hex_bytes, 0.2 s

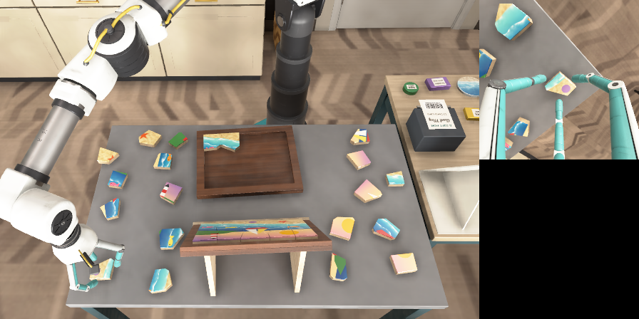R -347 877 284, 1 100 1, -97 1 -25, 56, tips 0 -35 199, 29 17 200, -30 17 200. Base. Camera 1734, -1 83 56, 100 2 0

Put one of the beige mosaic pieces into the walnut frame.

804805801800800800AE8800800800800800800800800800800800800
